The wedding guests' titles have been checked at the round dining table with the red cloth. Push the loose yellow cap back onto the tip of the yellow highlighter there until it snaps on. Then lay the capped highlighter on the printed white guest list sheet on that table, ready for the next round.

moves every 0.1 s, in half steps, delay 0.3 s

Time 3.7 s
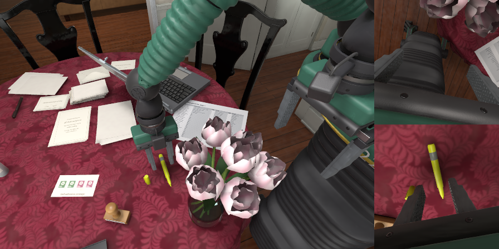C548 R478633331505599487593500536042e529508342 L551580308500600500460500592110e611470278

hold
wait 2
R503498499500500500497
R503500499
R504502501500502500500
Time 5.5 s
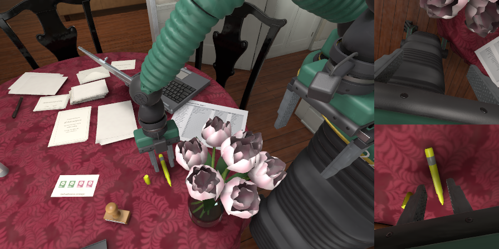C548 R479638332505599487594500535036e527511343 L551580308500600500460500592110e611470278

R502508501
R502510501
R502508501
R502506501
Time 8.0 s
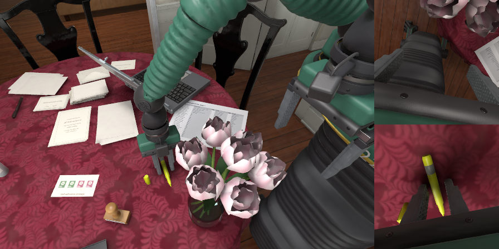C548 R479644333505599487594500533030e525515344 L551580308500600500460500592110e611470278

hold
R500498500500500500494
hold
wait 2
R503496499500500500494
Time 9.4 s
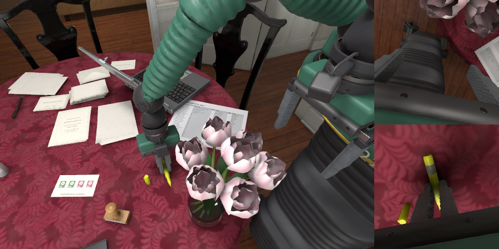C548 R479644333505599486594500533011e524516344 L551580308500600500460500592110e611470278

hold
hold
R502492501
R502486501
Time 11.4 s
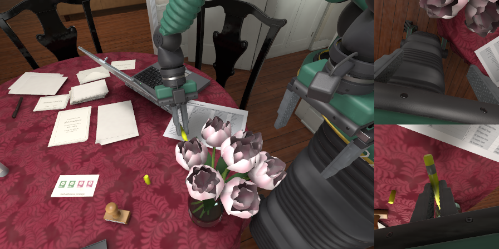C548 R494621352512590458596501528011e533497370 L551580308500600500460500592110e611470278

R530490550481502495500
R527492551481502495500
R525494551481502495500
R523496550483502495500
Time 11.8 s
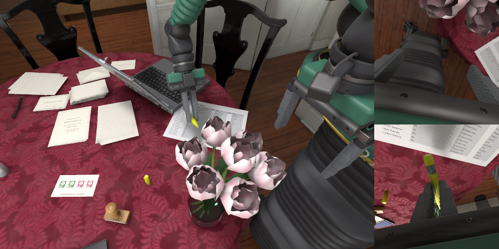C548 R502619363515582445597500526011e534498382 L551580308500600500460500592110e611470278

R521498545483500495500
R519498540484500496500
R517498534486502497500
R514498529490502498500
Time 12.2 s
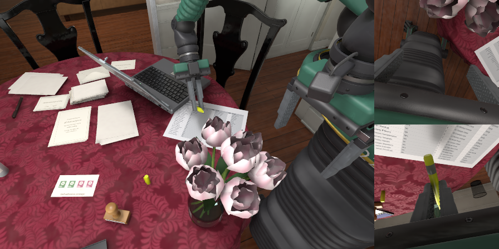C548 R506618374517573434597500525011e534504394 L551580308500600500460500592110e611470278

R512496520492500499500
R508496512
R505496504498500499500
hold
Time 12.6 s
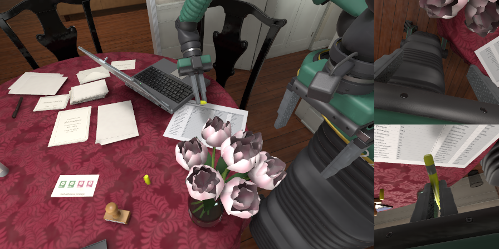C548 R509618382518566427597500524011e535511402 L551580308500600500460500592110e611470278

hold
R503498499501500503500 L502498501500500500496
R503498499500498504500 L502498505502500501492
R503496499498494506500 L503500510504498501500
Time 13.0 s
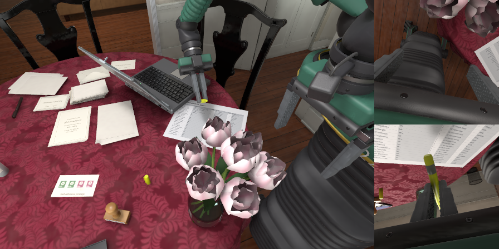C548 R510618383518564426597500524011e535512403 L551580308500600500460500592110e611470278

R503496497497492507500 L501500513506498502496
R505496498496490511500 L499502519505498504500
R506496496494486515500 L497504525507496505496
R508496497493484517500 L497506531509496504500
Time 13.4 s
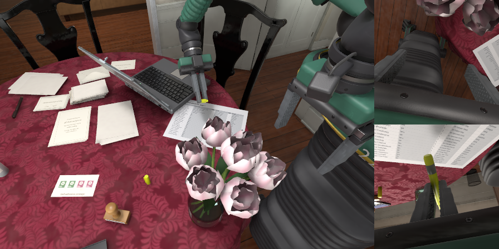C548 R510618383518564426596503527011e535512403 L551580309500600502459498591098e611470278

R508496497495482519500 L496506533509496504497
R506496496494480521500 L496506537511496504500
R506496496494480521500 L495506541511494504496
R509494495491478522500 L494508543510494506500
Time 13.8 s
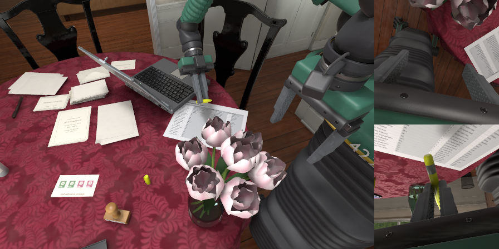C548 R511618382519563425592515536011e536512405 L550582315497600507457492590091e610471278

R509494495491478524500 L492508542512494507496
R509496495491478524500 L493508540512496507500
R507496494493478523500 L492508536512496507500e481506495
R504496495497486514500 L496504522e481506488
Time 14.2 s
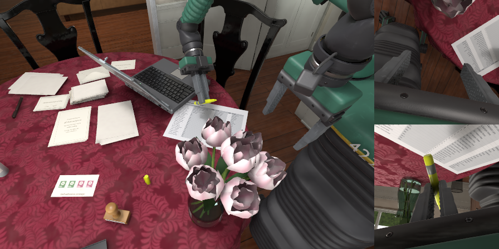C548 R512618381521562424581533549011e537512406 L548584324493599514454484587083e607471279

Le487504489
R503496499499498502500 L502498501502500501496
R507494498496492509500 L497502512505500504500e487506495
R508496497493484519500 L493506529508498507496e481508499
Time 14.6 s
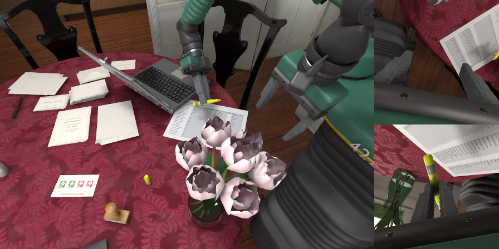C548 R512618381522562424569545556011e538513408 L546586331489597520452477585083e604473279

R508496497492478525500 L486510535510498508500e478510500
R509496495492476525500 L484510535511500511496e476512501
R509496495491478524500 L482510534511500511500e475512499
R509496495491478522500 L481510531511500511500e474514501
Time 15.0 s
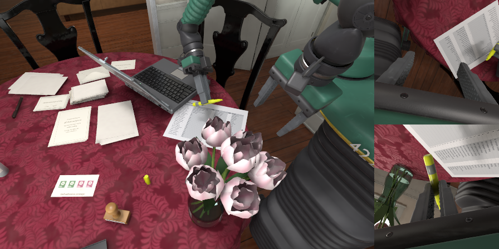C548 R513618380522561424560553560011e539513409 L545587335486596524452472583075e602473277

R506496496494486515500 L488506519e479512498
Le486508492
R503496499500496504500 L499498502501500503496e488506491
R506496496497488512500 L492506514503502508500e486508503
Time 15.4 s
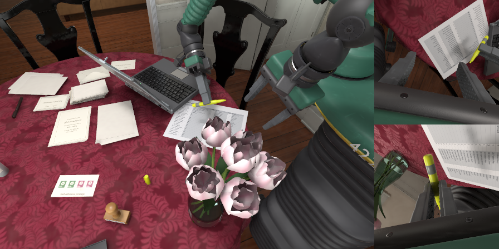C548 R514618379525560424539565565011e540513410 L540590342479593531455463581071e597476277

R507496494495484517500 L486512525506502511500e482510514
R505496498496490511500 L491508518e483510506
Le487510490
Le486510482
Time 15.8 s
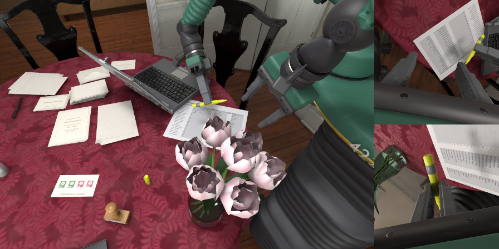C548 R515617379525561425530569566011e540513411 L538592344476591533457460581067e594478276

R503496497498494506500 L497498503503502503496
R506496496496486516500 L487506516505504509500
R506498496495484517500 L486508520505502510500e490508520
L493502512e488508504
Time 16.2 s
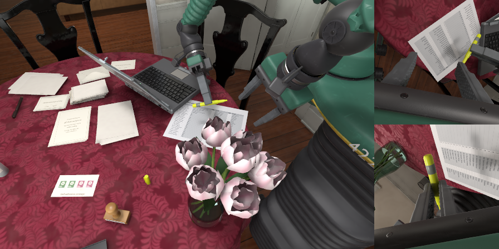C548 R515617379526560424526571565011e541513411 L537593346474591534458458580067e591480275

R504496500499498504500 L499498502501500503500e485508488
L501496498502500501496e484510481
R503496497498494506500 L496502505502502505500e487510499
R506496496494484515500 L485510518505502510500e494508528
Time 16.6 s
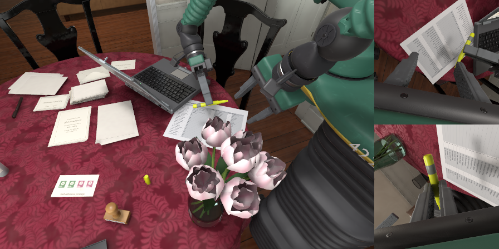C548 R516618379527560425514575565011e541513412 L534594349471588536461454580063e588481277

R505496498493484517500 L486510520505502510500e492508527
L496502511e484512498
R503498499 L501498503e477516476
Le473522466
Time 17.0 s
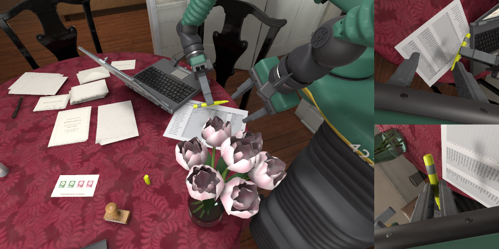C548 R516617378528560425504577563011e542513412 L532596352467586539464451579059e586483277

L501496498502502501496e470528462
R505496498499492508500 L493502508504502506500e474524483
R508496497495484517500 L483510521506502511497e480520512
R508494497491478522500 L478514528505504515500
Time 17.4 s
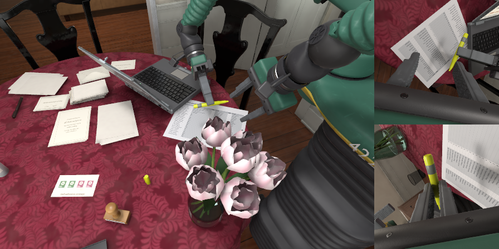C548 R516618378528560425501578563011e542514413 L532596353466586539465450579058e582486273

R508496497491478524500 L478514528507506516496
R506496496492478525500 L477514525507506516500
R507496494493478523500 L475516525507504516496
R509496495494480521500 L476514523508504514500e452566479
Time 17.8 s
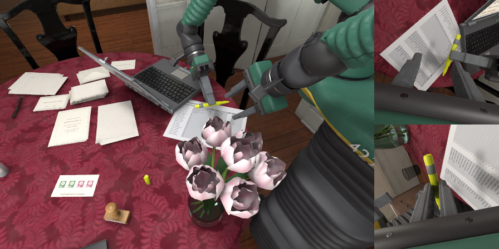C548 R517617378529560426483580558011e543513414 L527599357461581543472445578048e577491273

R509496495492482520500 L476512523508504514496e454572475
R508496497493482519500 L479510520506504513500e461566478
R506498496494484515500 L482510519506502511496e471558486
R505498498495488513500 L486508514505502509500e478550489
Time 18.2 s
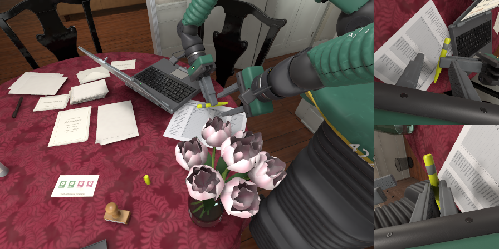C548 R518617377530561427462578550011e544513415 L522603363455575548480439576040e569502270

R505496498496490511500 L489508511504502506496e482542491
R505494498499492508500 L493504508502502505500e486534492
R503496497500496504500 L498500506e490528494
R503498499499498502500 L500498500501500503500e495518496
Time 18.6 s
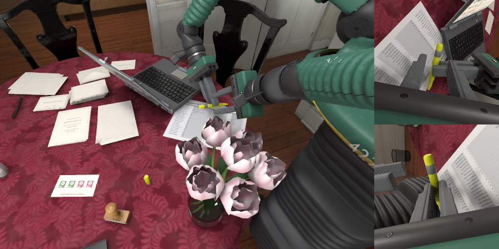C548 R519617376531561428448575541011e545513416 L517606367451570552486435575032e562514267

hold
hold
hold
hold
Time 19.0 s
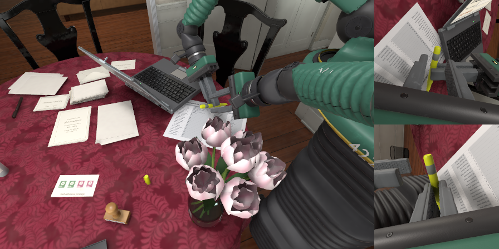C548 R519617376532562428445574539011e545513416 L516606367449568553488434574032e560519265

L503498499
hold
L505496498
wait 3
R503496499 L502498501
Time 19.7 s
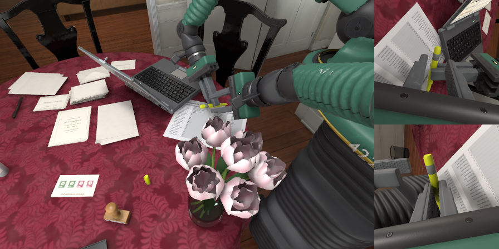C548 R519617376532562428445574539011e545513416 L516606367449568553488434574032e560519265

L499500502
L499504504500500500497e493518502
R503496499499500502500 L498506506
L496504505
L498504506
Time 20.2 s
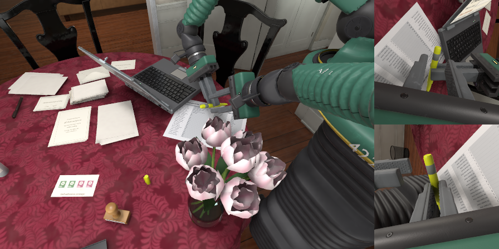C548 R519617376532562428445574539011e546513416 L516607368449568553488434574032e560520265

L499504504
L497506503
L496506505
L498506506
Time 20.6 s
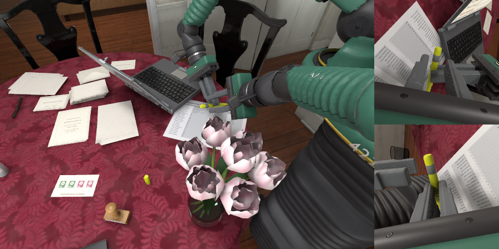C548 R519617376531562428444573538011e546513417 L515609369449568553488434574029e559523266

L498506506
L496504505502498501500
L496504505
L498504506
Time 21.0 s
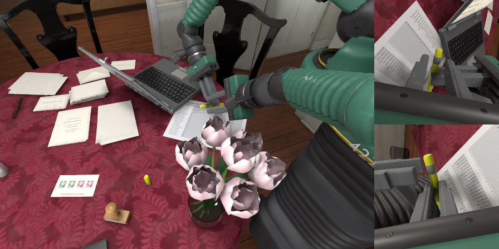C548 R519617376531562428444573538011e546513417 L514611371450568553488434574029e558525267

L499504504
L497504503500500500500
L496504505
L498504506
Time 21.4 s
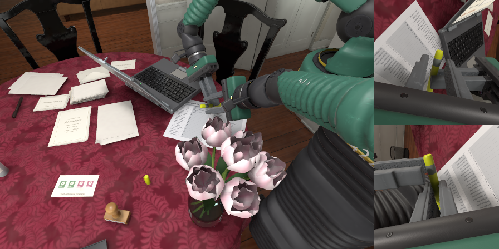C548 R519617376531562428444573539011e546513417 L512612372449568553487433573029e558527268

L499504504500500500497
L499504504
L499504504
hold
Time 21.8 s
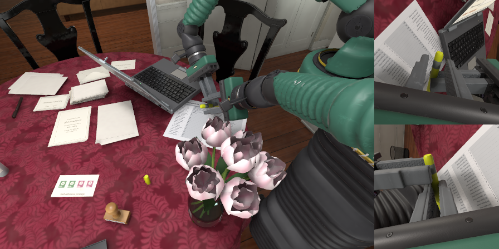C548 R519617376531562428444573538011e546513417 L511614373449568553487433573029e557528270

hold
hold
hold
L503498499
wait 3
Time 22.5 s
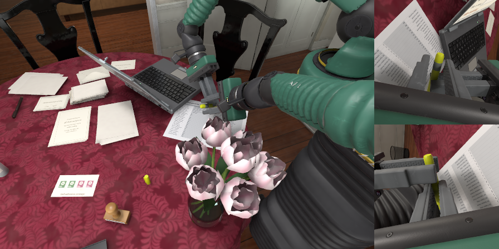C548 R519617376531562428444573538011e546513417 L511615374449568553487433573026e557530270

L503496499500500500497
L502494501
L502494501500502500495
L504494501
hold
L502496501
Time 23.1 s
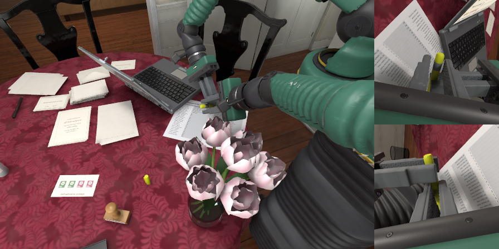C548 R519617376531562428444573538011e546513417 L511615374449568553487433574023e557530271

L503496499499500502495
L503498499
hold
hold
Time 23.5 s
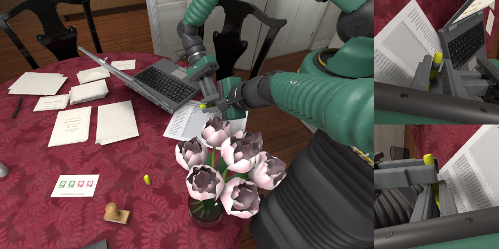C548 R519617376531562428444573538011e546513417 L511615374450568553488433574020e557529271

L503496499500500500494
hold
hold
L503496499502500501494
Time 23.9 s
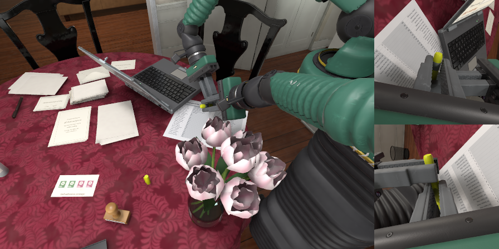C548 R519617376531562428444573538011e546513417 L510615374449568553488434574016e557529271

L503496499502500501494
L503496499500500500494
hold
hold
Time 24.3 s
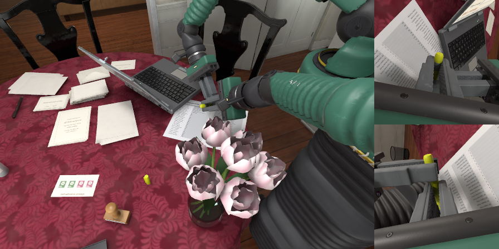C548 R519617376531562428444573539011e546513417 L510615374449568553488434574012e557529271

hold
hold
L503494499
hold
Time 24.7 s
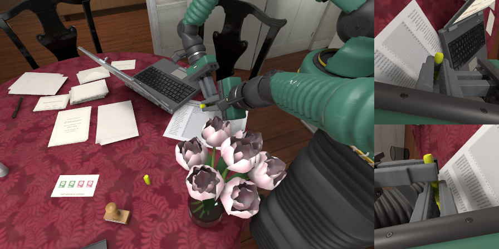C548 R519617376531562428444573538011e546513417 L510615374449568553488434574012e557529271

hold
hold
R503498499502500501515
R503498497502500501504
R503498497
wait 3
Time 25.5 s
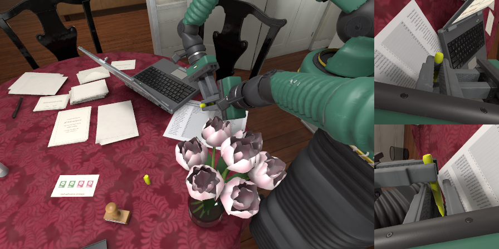C548 R519617376531562428444573539024e546513416 L510614374449568553488434574012e557529271

R503496499500500500508
hold
hold
hold
R502498501500500500504
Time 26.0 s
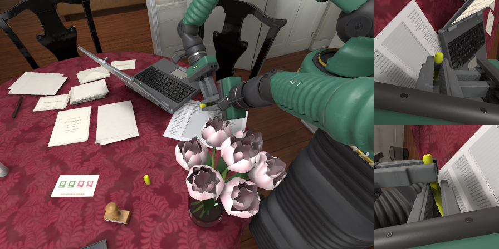C548 R519617376531562428444573539023e546513416 L510614374449568553488434574012e557529271

hold
R502496501
R502494501
R500490506
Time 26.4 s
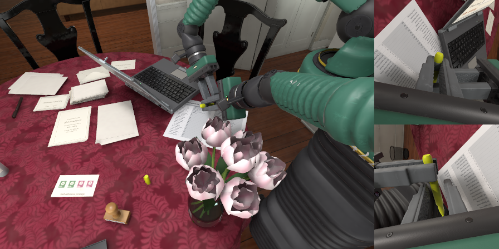C548 R519617376531562428444573539027e546513416 L510615374449568553488434574012e557529271

R497486512
R496482516
R495478519
R491472522
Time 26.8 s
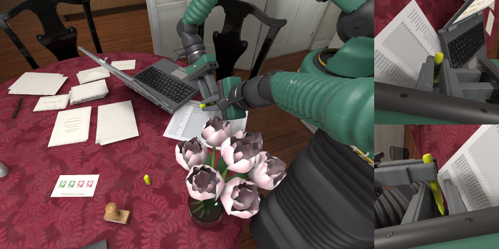C548 R519616377531562428444573539027e546513416 L510615374449568553488434574012e557529271

R487468523503502499500
R480464518508504497500
R473460513512506496500 L503496499
R467460507517508496500
